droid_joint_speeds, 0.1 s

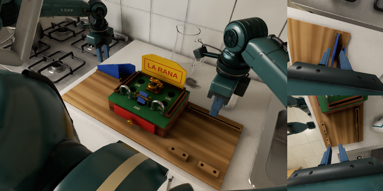R joints 93 54 -79 108 96 -102 -35, 432 -241 1123, 0 0 -100, 100 0 0, 22. L joints 98 40 -108 73 -81 80 -59, 561 282 1021, 0 0 -100, 100 0 0, 31. Torso joints 476. Base. Camera 18 -277 1515, 61 39 -69, 55 -83 2

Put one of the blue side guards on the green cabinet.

[-0.04, 0.38, -0.02, 0.20, -0.01, 0.04, -0.19, 0.80, -0.03, -0.02, 0.00, -0.04, 0.00, -0.02, -0.02, 0.72, 0.011, 0.000, 0.000, 0.00]
